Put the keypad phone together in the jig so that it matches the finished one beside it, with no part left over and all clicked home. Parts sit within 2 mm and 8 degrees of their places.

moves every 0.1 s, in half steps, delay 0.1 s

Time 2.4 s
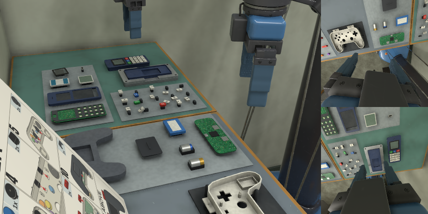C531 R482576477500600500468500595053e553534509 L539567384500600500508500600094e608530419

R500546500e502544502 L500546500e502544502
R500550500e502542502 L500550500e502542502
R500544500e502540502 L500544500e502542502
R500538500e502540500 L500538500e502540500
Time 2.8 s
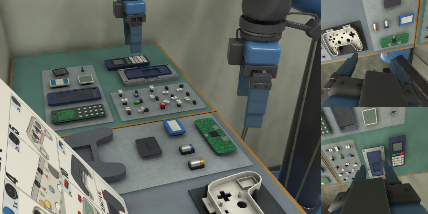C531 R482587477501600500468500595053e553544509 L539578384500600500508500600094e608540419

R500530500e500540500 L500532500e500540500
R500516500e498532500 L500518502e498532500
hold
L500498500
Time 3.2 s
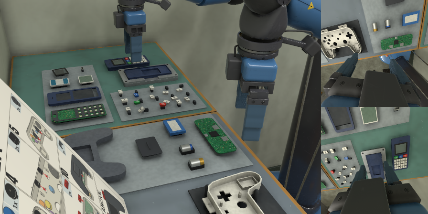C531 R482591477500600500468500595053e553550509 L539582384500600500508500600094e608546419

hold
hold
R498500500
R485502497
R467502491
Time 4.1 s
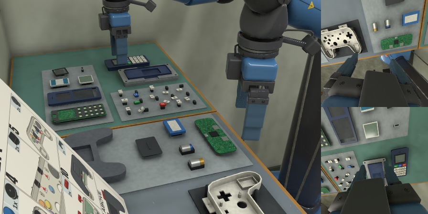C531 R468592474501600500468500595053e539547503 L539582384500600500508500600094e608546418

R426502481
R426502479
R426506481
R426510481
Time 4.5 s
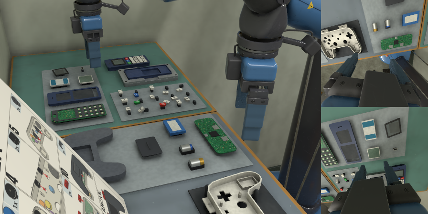C531 R451593470501600500468500595053e523539498 L539582384500600500508500600094e607546419

R428518481
R432524480
R448520485
R463514492
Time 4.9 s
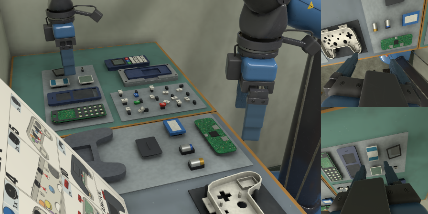C531 R436597465501600501468500595053e509529493 L539582384500600500508500600094e608546419

R483508496
hold
hold
hold
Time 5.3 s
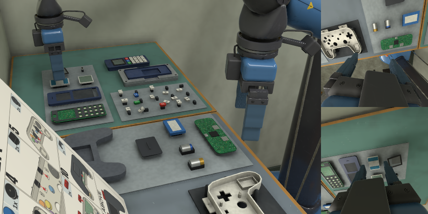C531 R433599464501600500468500595053e506526492 L539582384500600500508500600094e607546419

R500500500500494500500
R498502500500486500500
R498502500500476500500
R500502500500470500504
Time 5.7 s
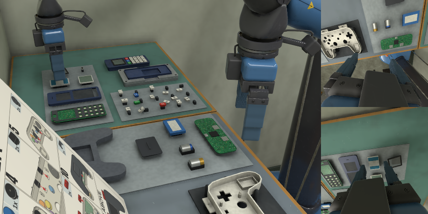C531 R432599464501600500461500592053e506526492 L539582384500600500508500600094e608546418

R500502500498466500500
R500504500498466500500
R500504500500468500500
R500502498500466500505
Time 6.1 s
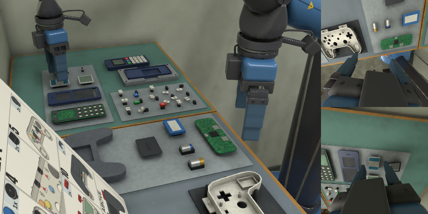C531 R432600464500600500439500579057e506526492 L539582384500600500508500600094e607546418

R500502500500466500500
R500502500500468502497
R500502500500468502500
R502502500500466500500
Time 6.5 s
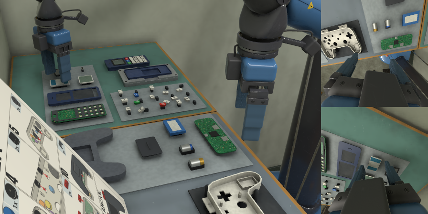C531 R432600464500600500420500561059e506526492 L539582384500600500508500600094e607546418

R500502500500466500500
R500502500500466500500
R500502500500468500500
R500502500500468500500
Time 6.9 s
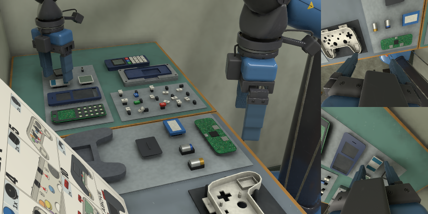C531 R432601464500600500407500537056e505526492 L539582384500600500508500600094e607546418

R500502500500466500500
R500502500500466500503
R500502500500468500500
R500502500500468500500
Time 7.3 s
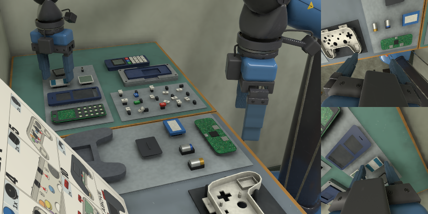C531 R432602464500600500401500512056e505525492 L539582384500600500508500600094e607546418

R500502500500466500500
R500502500500466500504
R500502500500468500500
R500502500500468500500
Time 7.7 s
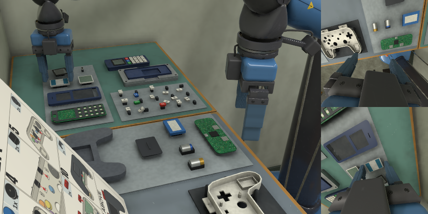C531 R432602464500600500401500486056e505525492 L539582384500600500508500600094e607546418

R500500500500474500500
R500500500500482500500
hold
R500500500500498500500
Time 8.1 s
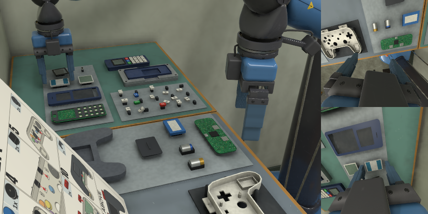C531 R432603464500600500405500469060e504525491 L539582384500600500508500600094e607546418

hold
hold
R502502500
R502506500
R504510499
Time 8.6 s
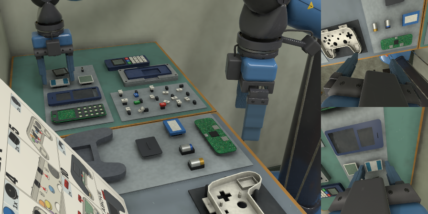C531 R432604464500600500405500469060e504524491 L539582384500600500508500600094e607546418

R504508499
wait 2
R500500500
hold
R500500500500500502496
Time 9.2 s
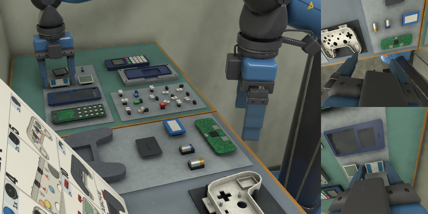C531 R433605464500600500405500469060e504524491 L539582384500600500508500600094e607546418

hold
hold
R500498500
R500498500500500500496
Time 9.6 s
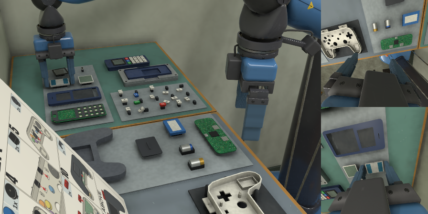C531 R433605464500600500405500469056e505525491 L539582384500600500508500600094e607546418

hold
R500500500500500500496
hold
R500500500500500500496
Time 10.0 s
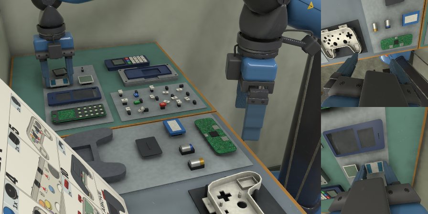C531 R432605464500600500405500469049e505525491 L539582384500600500508500600094e607546418

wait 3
R502482502
R509468502
R533472509
R561482517
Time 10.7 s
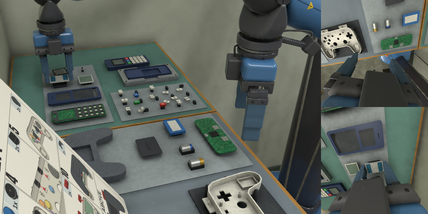C531 R434600464499600500405499469049e510530493 L539582384500600500508500600094e607546418

R577490522
R578496522500500498500
R578502522
R578504522
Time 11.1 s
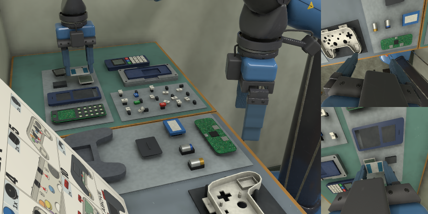C531 R450598469499600500405499469049e527542499 L540582384500600500508500600094e607546418

R578502522
R576500520
R576500520
R577500522
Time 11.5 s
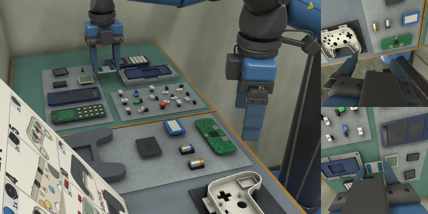C531 R467599473499600500405500469049e543548505 L539582384500600500508500600094e607546418

R578498522
R576498520
R576500520
R572504519
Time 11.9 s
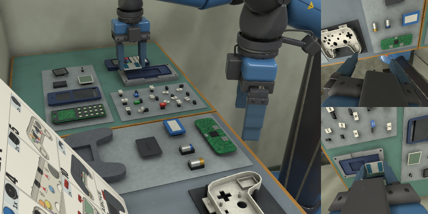C531 R485598478500600500405500469049e559551512 L539582384500600500508500600094e607546418

R548516514
R524526507
R509520502
hold
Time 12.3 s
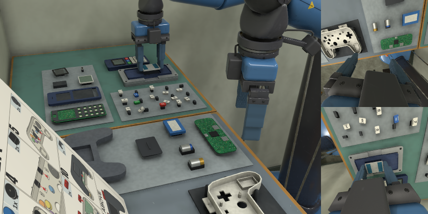C531 R494602481500600500405500469049e566551515 L540582384500600500508500600094e608546418

hold
hold
hold
R500500502
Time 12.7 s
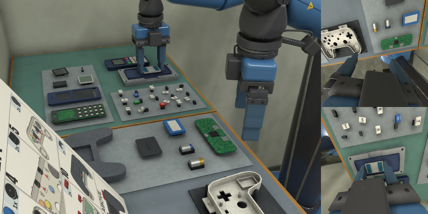C531 R494603481500600500405500469049e566551515 L539582384500600500508500600094e607546418

hold
hold
R500502500
hold
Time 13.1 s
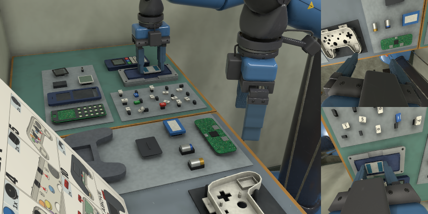C531 R494603481500600500405500469049e566551515 L539582384500600500508500600094e608546418

hold
R502502500
hold
R500502500
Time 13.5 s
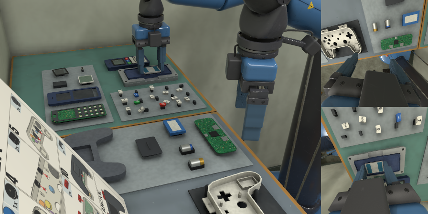C531 R494603481500600500405500469049e566551515 L539582384500600500508500600094e608546418

hold
R500502500
hold
R500500500
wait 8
R500502502
hold
hold
hold
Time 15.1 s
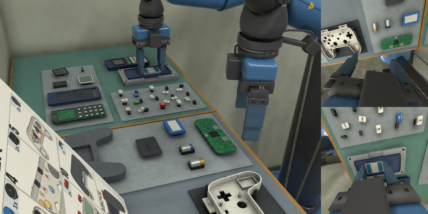C531 R494603481500600500405500469049e566551515 L539582384500600500508500600094e608546418

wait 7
R500500500500500500514
R500500500500500500506
hold
hold
hold
hold
hold
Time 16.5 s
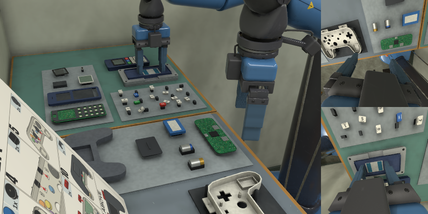C531 R494603481500600500405500469055e566551515 L539582384500600500508500600094e607546418

hold
R500498500
R500496500
R500496500500500500496
R500496500
hold
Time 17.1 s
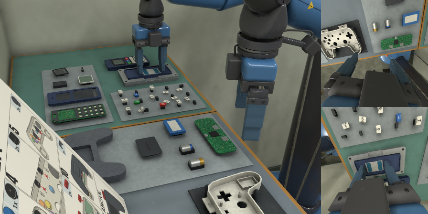C531 R494603481500600500405500469051e566551515 L539582384500600500508500600094e607546418

R500498500500500500496
hold
R502502500500500500496
hold
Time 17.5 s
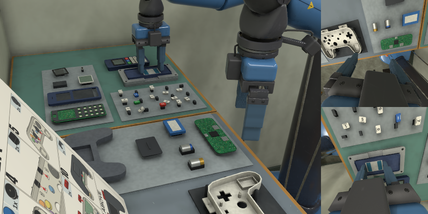C531 R494603481500600500405500469043e566551515 L539582384500600500508500600094e607546418

R500502502500500500496
R500502502
R500504500500500500496
hold
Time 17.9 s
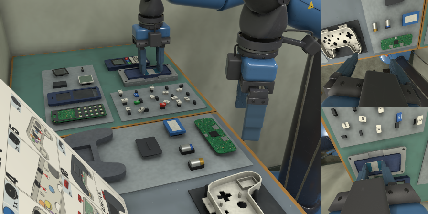C531 R494604481500600500405500469035e566551515 L539582384500600500508500600094e607546418

R500502500500500500496
R500504500
R500506500500500500496
R500508500
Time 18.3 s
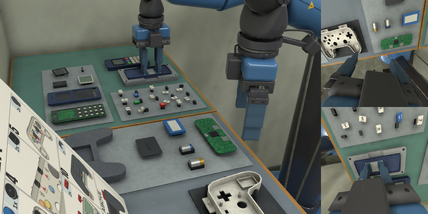C531 R494604481500600500405500469027e566551515 L540582384500600500508500600094e607546419

R500508500500500500496
R500510500
R498500500500500500496
hold
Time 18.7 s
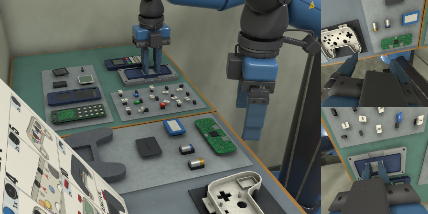C531 R494603481500600500405500469019e566551515 L540582384500600500508500600094e608546418

R498502500500500500496
hold
R502500500
hold
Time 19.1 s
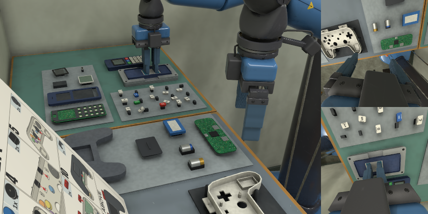C531 R494604481500600500405500469015e566551515 L539582384500600500508500600094e607546418

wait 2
R500502500500500500503
R500504500500500500503
R500506500500500500503
R500508500500500500503
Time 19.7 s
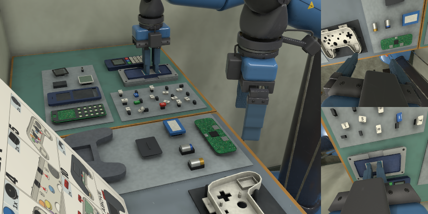C531 R494604481500600500405500469015e566551515 L540582384500600500508500600094e607546418

R500510500500500500503
R502512500500500500496
R502514500
R502516500
R502518500500500500506
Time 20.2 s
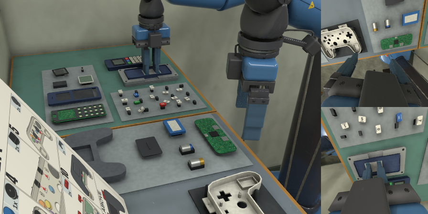C531 R494604481500600500405500469014e566551515 L540582384500600500508500600094e607546419

R500520500
R498522500
R498524500
R496502499
R498502498
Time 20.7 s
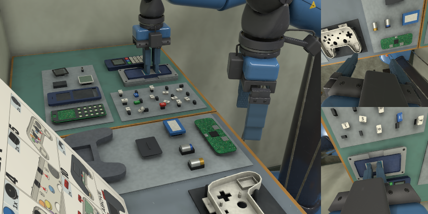C531 R494604481500600500405500469014e566551515 L540582384500600500508500600094e608546419

R498502498500500500500
hold
hold
hold
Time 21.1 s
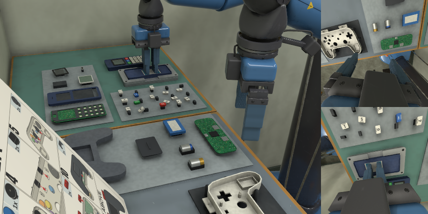C531 R494604481500600500405500469014e566551515 L539582384500600500508500600094e607546418

hold
R500488500500502500500
R499474496500506500505
R488472482500518500500
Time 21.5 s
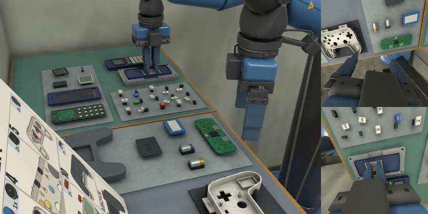C531 R494601481500600500404500471014e566551515 L539582384500600500508500600094e607546418

R477480468500528500507
R471490461500532500500
R469498460500534500505
R469498460500534500500
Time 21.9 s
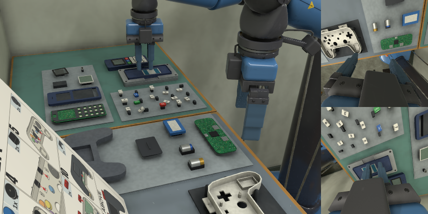C531 R488598473500600501400500494026e557551510 L539582384500600500508500600094e608546418

R469498460500534500506
R469498462498532500500
R469498462498532500505
R471498459500534500500
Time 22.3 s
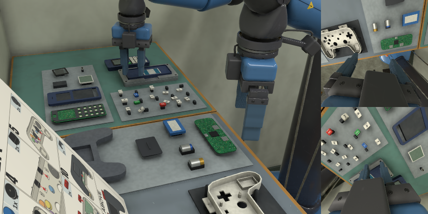C531 R481598464500600500402500520037e549549505 L539582384500600500508500600094e607546418

R470498457500534500505
R471498459500532500500
R471498459500532500506
R471498459498534500500
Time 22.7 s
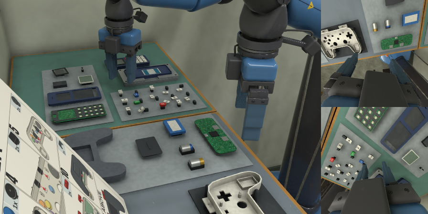C531 R474598454500600501411500545048e540546498 L539582384500600500508500600094e607546419

R471498459498534500505
R471498459500532500500
R471498459500532500504
R471498459500532502500
